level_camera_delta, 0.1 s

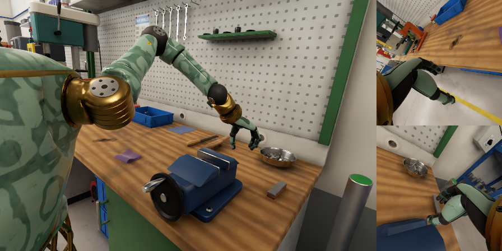R 188 226 598, 6 98 17, 99 -7 9, 43, tips 13 11 105, 18 67 105, 4 67 105. L -472 233 678, 0 100 0, 22 0 -98, 69, tips 12 1 105, 18 -80 105, 3 -80 106. Camera 1254, 2 27 96, 100 -6 0

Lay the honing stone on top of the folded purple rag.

R514508497502518501501t500500500i500500500m500500500 L500500500t500500500i500500500m500500500
